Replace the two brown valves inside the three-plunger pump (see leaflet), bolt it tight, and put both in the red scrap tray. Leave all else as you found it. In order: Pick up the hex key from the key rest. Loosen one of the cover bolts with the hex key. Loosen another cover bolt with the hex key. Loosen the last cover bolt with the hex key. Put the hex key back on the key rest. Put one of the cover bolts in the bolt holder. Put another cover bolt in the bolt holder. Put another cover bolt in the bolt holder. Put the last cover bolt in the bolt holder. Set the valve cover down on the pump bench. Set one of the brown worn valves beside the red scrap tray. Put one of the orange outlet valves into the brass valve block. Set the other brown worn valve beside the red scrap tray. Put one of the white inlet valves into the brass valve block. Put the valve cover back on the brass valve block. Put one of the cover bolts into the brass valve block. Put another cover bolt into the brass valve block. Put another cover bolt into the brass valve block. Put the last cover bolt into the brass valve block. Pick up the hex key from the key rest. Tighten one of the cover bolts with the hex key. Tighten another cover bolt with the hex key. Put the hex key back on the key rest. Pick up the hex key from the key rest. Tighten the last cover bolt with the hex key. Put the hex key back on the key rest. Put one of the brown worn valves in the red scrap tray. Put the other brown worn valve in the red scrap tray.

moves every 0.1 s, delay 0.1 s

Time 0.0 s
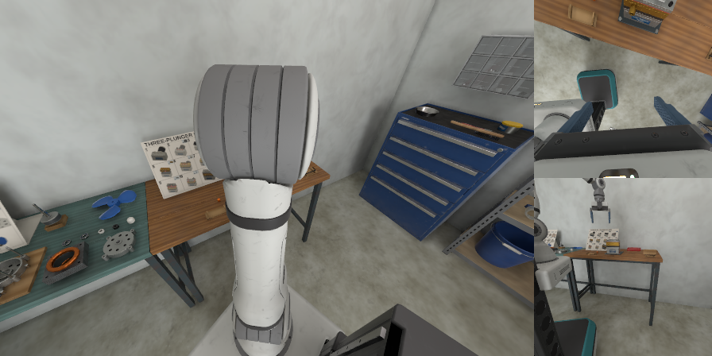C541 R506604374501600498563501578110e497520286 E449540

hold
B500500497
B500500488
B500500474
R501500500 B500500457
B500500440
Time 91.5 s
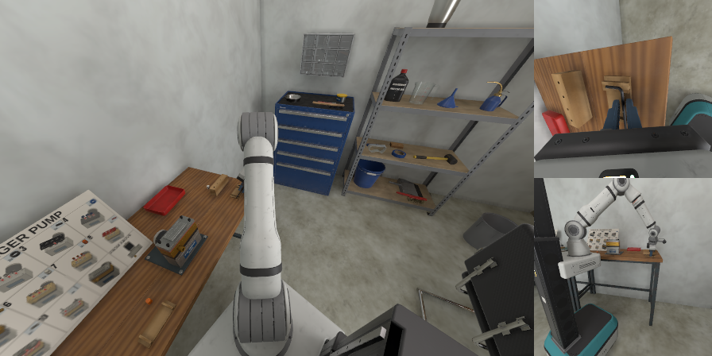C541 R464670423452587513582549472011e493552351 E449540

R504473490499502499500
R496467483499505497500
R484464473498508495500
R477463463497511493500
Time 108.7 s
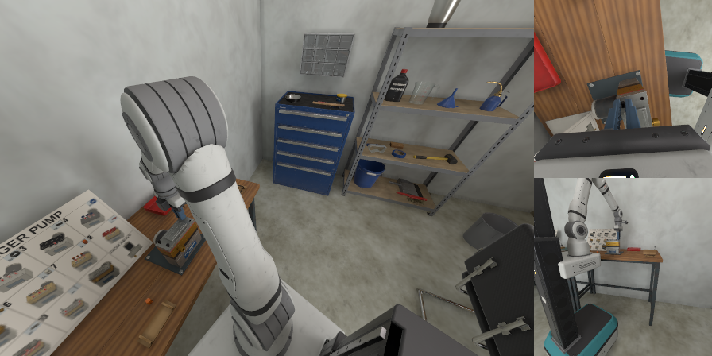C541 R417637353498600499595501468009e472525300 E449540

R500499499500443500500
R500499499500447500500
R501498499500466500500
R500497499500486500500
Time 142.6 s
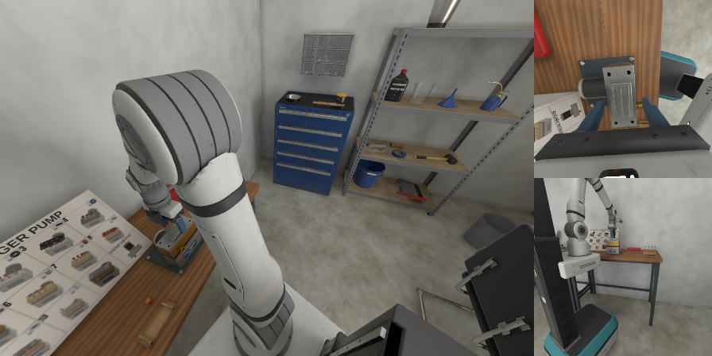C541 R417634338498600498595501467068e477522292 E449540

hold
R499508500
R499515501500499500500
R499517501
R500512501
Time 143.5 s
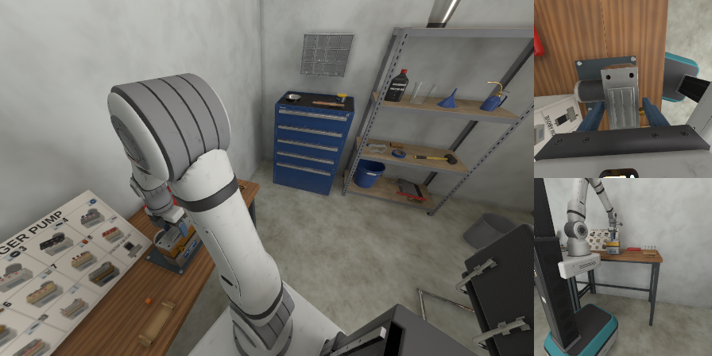C541 R417641339498600498595501468068e473524295 E449540

hold
R500500500500500500460
R500500500500500500460
R500500500500500500460
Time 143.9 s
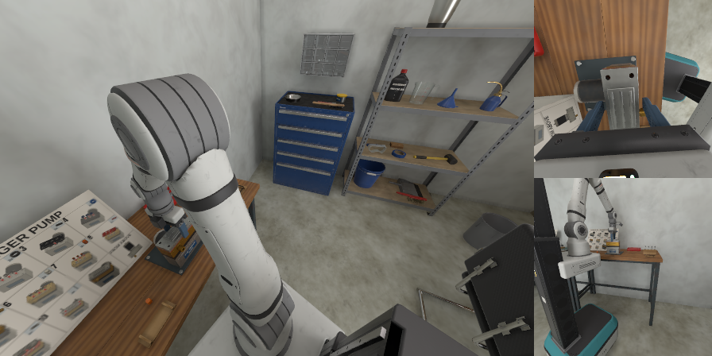C541 R417641339498600498595501468062e473524295 E449540

R500499500500500500460
R500499499500500500460
R500499499500500500490
R500498499500500500490
R500493499500500500490
R499486500
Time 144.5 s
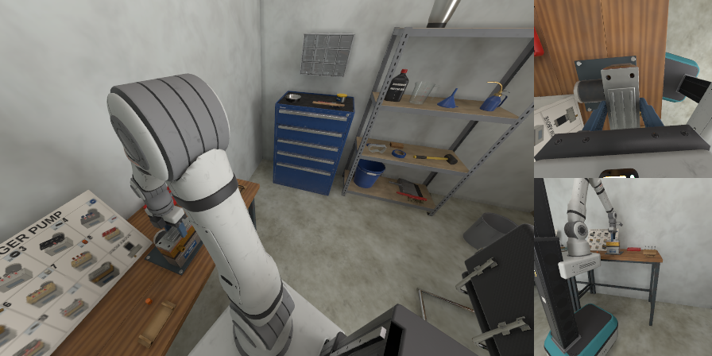C541 R417641339498600499595501468056e473523294 E449540

R497478505
R495476514
R488483532
R483494549
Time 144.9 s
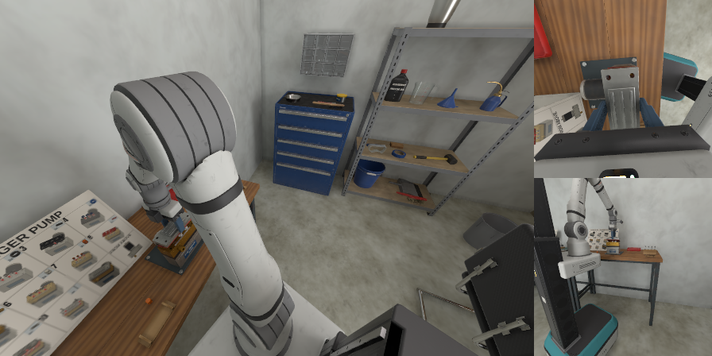C541 R415633342498600498595501468056e474523295 E449540

R480506560
R482515562
R489526560
R495536556501501500500
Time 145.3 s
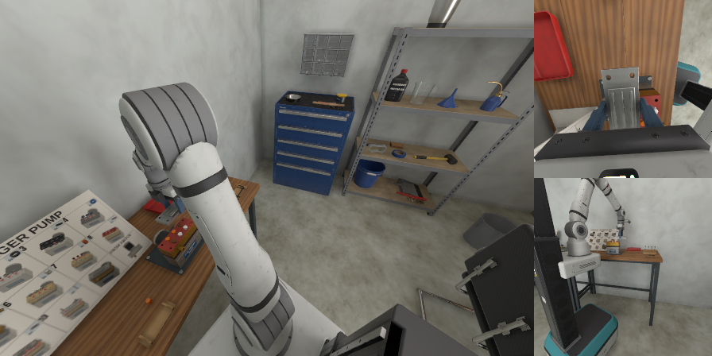C541 R408636366498600498595501468056e463532312 E449540

R508544546
R519548534
R526549520
R525547511
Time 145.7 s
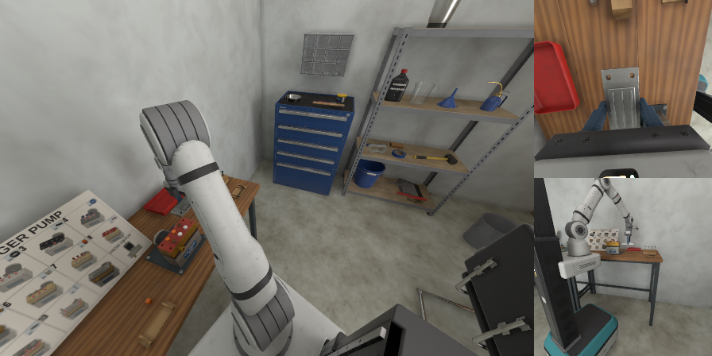C541 R412654383498600498595501467056e458541326 E449540

R518539504
R510529500
R504518499
R501512499
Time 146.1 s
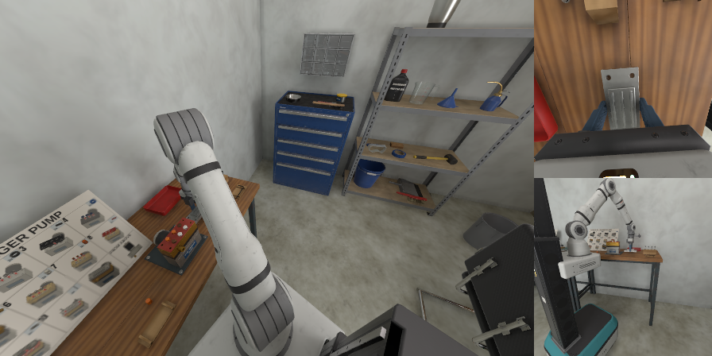C541 R418669384498600499595501467056e456546332 E449540

R501507499
R500505499
hold
R500500500
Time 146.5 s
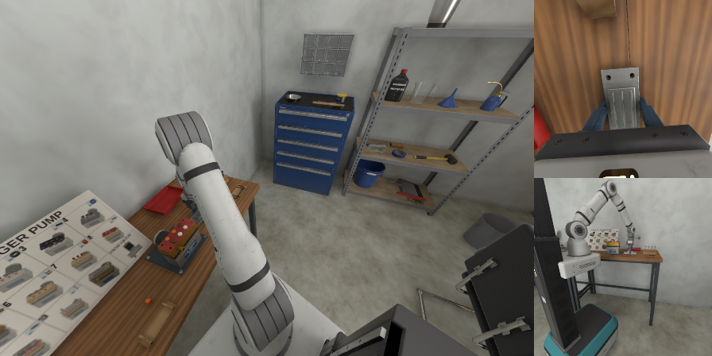C541 R418673384498600499595501467056e455547333 E449540

hold
hold
R500500500500500500520
hold
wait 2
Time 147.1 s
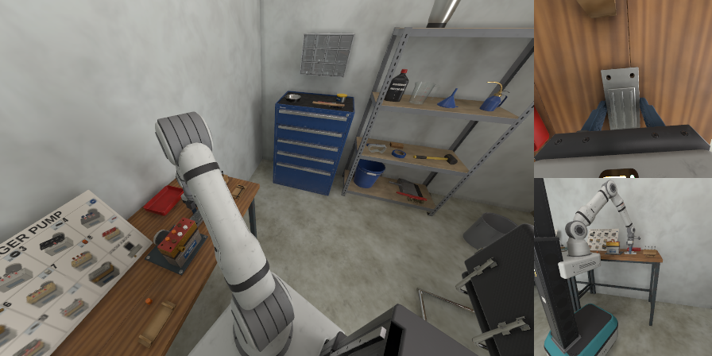C541 R418673384498600499595501467067e455547333 E449540

hold
hold
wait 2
R501489499500500500460
R501478499500500500460
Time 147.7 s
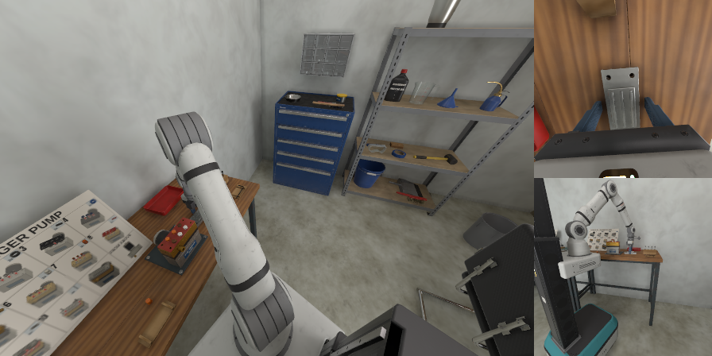C541 R419672384498600498595501467076e456547332 E449540

R501469496500498500460
R501467491500494500460
R499462480500487500463
R499456469500481500500
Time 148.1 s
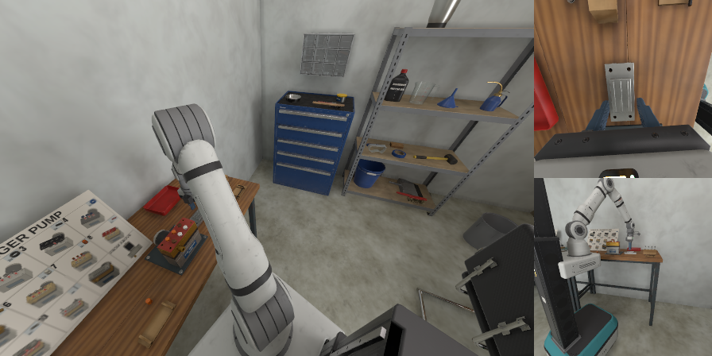C541 R418656378498600499598501479035e460539324 E449540

R499454460500476500500
R498456456500472500500
R497460453499470500500
R495464452499469500500
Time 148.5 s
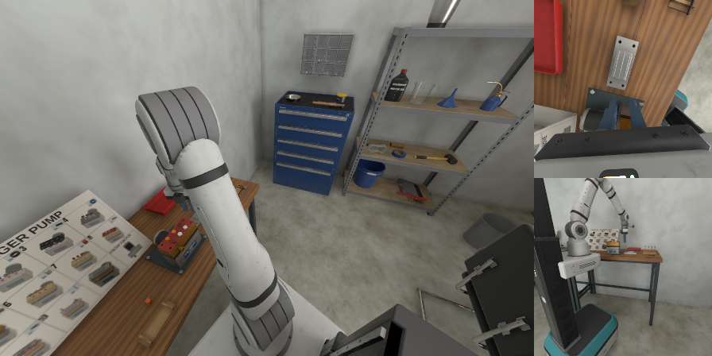C541 R417641363499600499599502512021e468528308 E449540

R495473453499469500500
R496484457500472500500
R498500471499482499500
R499510487499492499500
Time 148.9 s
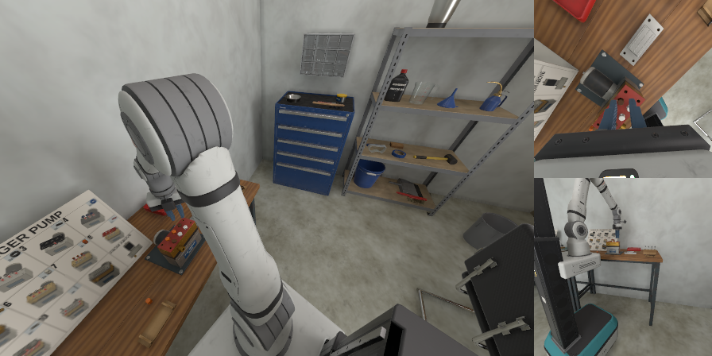C541 R416633347499600499588501547021e474523296 E449540

R500512497
hold
hold
hold
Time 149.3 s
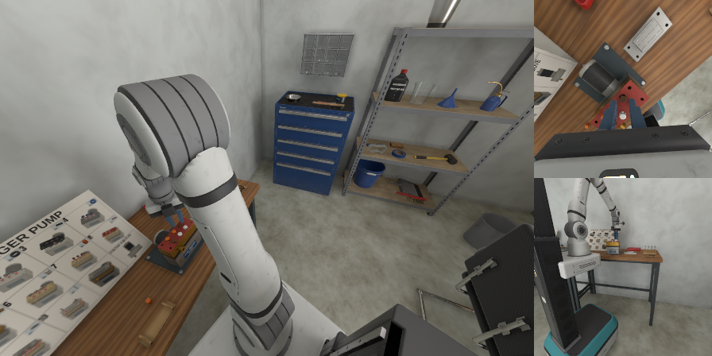C541 R416636346500600498588501548021e473524297 E449540

hold
R499503502
R499507503
R499510503
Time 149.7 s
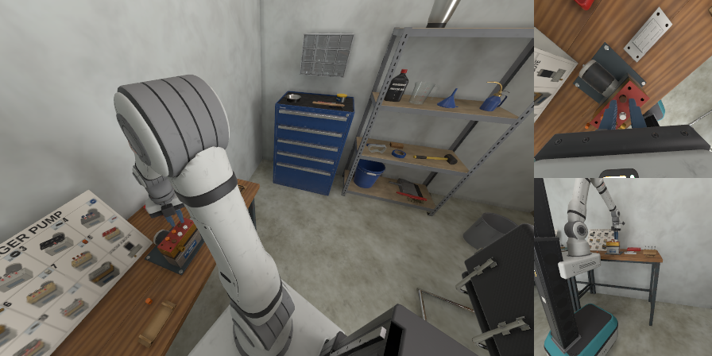C541 R416638346500600498588501548021e472524298 E449540

R500509501
R500507500
R500505500
R500503500
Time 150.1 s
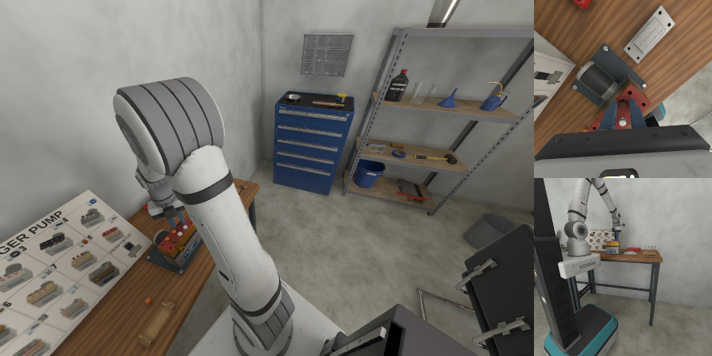C541 R416641347500600498588501548021e470525299 E449540

hold
hold
R500500500500500500479
hold
hold
